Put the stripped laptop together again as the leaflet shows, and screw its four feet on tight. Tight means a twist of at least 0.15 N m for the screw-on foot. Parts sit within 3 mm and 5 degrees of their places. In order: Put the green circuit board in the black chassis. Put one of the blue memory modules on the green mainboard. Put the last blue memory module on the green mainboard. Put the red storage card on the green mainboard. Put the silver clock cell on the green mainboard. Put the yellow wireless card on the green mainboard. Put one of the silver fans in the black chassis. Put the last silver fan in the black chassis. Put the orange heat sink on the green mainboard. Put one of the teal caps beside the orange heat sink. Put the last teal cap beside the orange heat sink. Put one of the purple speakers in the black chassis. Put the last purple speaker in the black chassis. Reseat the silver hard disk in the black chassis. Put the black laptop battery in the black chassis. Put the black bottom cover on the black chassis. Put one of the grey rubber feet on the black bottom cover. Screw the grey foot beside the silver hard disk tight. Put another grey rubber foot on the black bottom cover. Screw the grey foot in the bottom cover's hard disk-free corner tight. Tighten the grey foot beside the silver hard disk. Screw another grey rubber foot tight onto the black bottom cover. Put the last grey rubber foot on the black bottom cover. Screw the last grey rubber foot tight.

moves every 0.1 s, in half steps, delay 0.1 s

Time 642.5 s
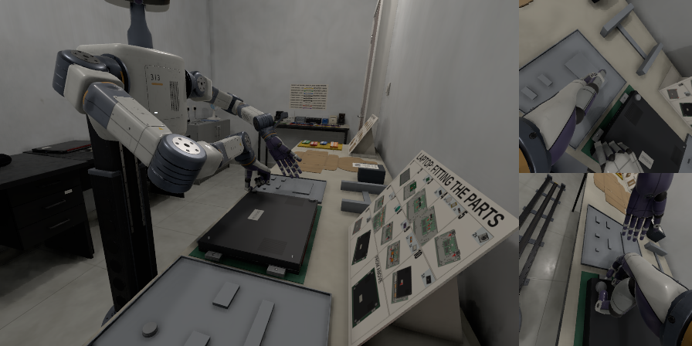C517 R497588473501600501567499574016t517525606i517569608m506543574r490540566l479540559e456536375 L525568489500550414430438464029t556396574i527357597m504346602r482355597l460377585e464514591

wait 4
Rt500501500i500499500
R498502499t501504499i501496499m500500498r500501498l500500499
R497504497t500501500i500499500m500500501r500501500l500499501
R497508497m500500501r500500501
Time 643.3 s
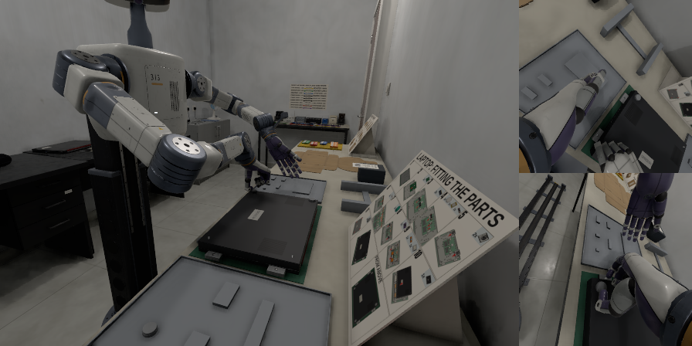C517 R496589473501600501567499574013t517527606i518567607m506543573r490541565l479539559e455536374 L525568489500550414430438464029t556396574i527357597m504346602r482355597l460377585e464514591

R498508499l500500501
R500508500t500499500
R502506501
R502506501
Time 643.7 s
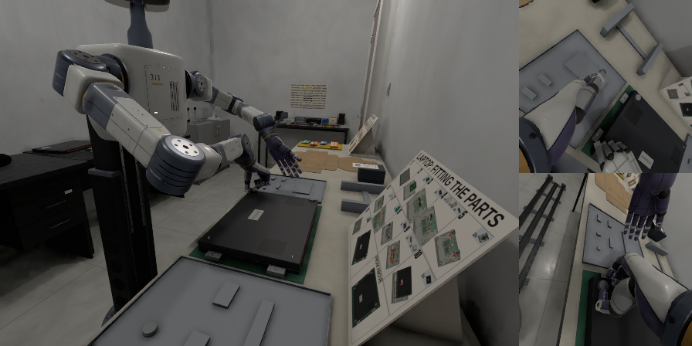C517 R496590473501600501567499574015t517526606i517568607m506543574r490540566l478539560e455537374 L525568489500550414430438464029t556396574i527357597m504346602r482355597l460377585e464514591

hold
R499504502
R499504502
R500504500
